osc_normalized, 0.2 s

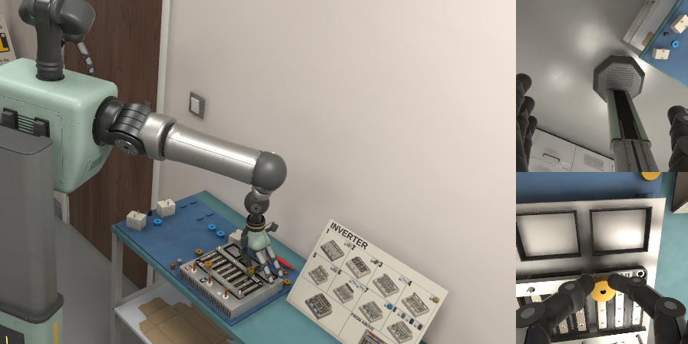R 315 -541 90, -3 -10 -99, -40 -91 11, 11, tips 0 -16 144, 23 97 134, 0 13 145, -23 97 134. L 438 208 547, 0 0 -100, 0 -100 0, 126, tips 0 76 145, 23 -74 147, 0 -74 147, -23 -74 147. Base. Camera -1084 -878 1239, 84 22 -49, 33 -93 14

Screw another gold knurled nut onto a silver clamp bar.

[0.002, 0.003, -0.001, -0.012, -0.007, -0.565, 0.71, 0.000, -0.098, 0.041, 0.000, 0.042, -0.038, 0.000, 0.151, 0.065, 0.000, 0.046, -0.043, 0.002, 0.000, -0.001, 0.000, 0.000, 0.000, -1.00, 0.000, 0.000, 0.000, 0.000, 0.000, 0.000, 0.000, 0.000, 0.000, 0.000, 0.000, 0.000, -0.002, 0.001, -0.002]
